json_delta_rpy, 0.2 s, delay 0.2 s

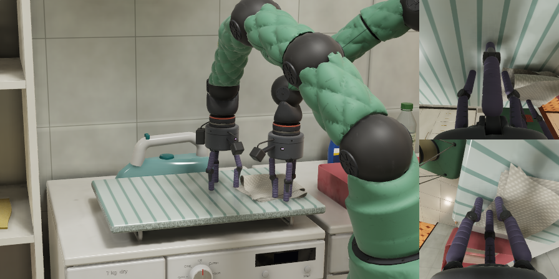R 502 143 78, 1 1 -100, 55 84 1, 26. L 632 256 75, 0 0 -100, 55 -84 0, 61. Camera -948 758 592, 93 -28 -24, -28 -96 1

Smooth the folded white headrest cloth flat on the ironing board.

{"right": {"position": {"x": -1.5, "y": -3.5, "z": 0.1}, "rotation": {"roll": -0.1, "pitch": 0.0, "yaw": 1.7}}}
